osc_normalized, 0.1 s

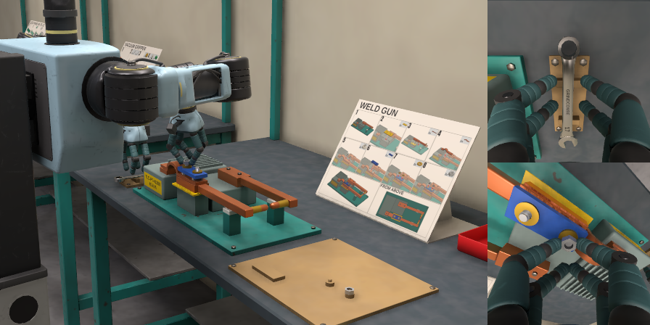R 452 143 132, 15 8 -99, -49 87 0, 14, tips 18 -15 130, 19 16 131, -19 7 131, -19 -6 131. L 449 427 40, 0 0 -100, 11 99 0, 27, tips 19 22 131, 19 -22 131, -19 -22 131, -19 22 131. Base. Camera -526 -1288 611, 61 75 -27, 78 -63 1

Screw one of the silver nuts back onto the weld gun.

[-0.022, 0.013, 0.001, 0.003, -0.003, 0.351, 0.62, 0.000, -0.009, 0.001, 0.000, 0.012, 0.001, 0.000, 0.012, 0.001, 0.000, -0.009, 0.001, 0.000, 0.000, 0.000, 0.000, 0.000, 0.000, 0.51, 0.000, 0.000, 0.000, 0.000, 0.000, 0.000, 0.000, 0.000, 0.000, 0.000, 0.000, 0.000, 0.000, 0.000, 0.000]
